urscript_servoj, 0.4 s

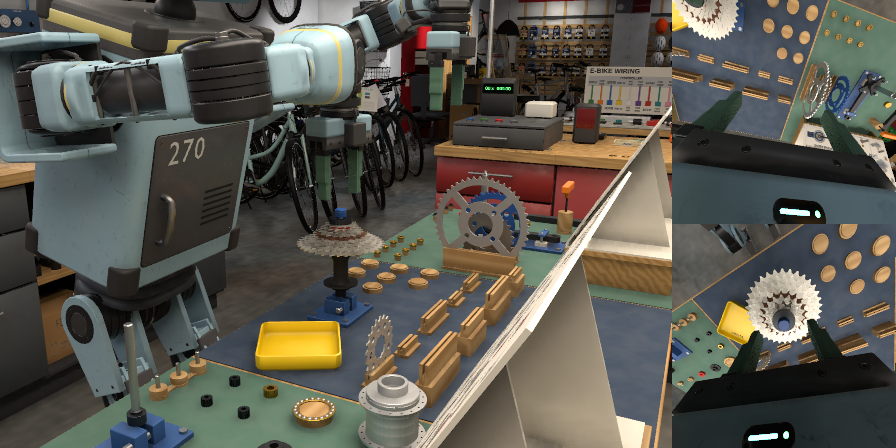R joints 109 10 -87 107 -84 93 -67, 350 29 224, 0 0 -100, 27 96 0, 63. L joints 132 44 -98 96 112 -100 53, 464 238 358, 0 0 -100, 0 100 0, 110. Torso joints 491. Camera 833 -931 451, -44 86 -26, 89 45 0
servoj([1.9051, 0.1713, -1.5102, 1.8604, -1.4658, 1.6167, -1.1728]) # right
rq_move(109) # right
servoj([2.3098, 0.7603, -1.7075, 1.6704, 1.9480, -1.7408, 0.9180]) # left
rq_move(0) # left
set_torso([0.491])

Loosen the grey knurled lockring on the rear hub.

servoj([1.9322, 0.1710, -1.5384, 1.8611, -1.4504, 1.5883, -0.8597]) # right
rq_move(111) # right
servoj([2.3145, 0.7606, -1.7052, 1.6713, 1.9491, -1.7435, 0.9193]) # left
set_torso([0.490])
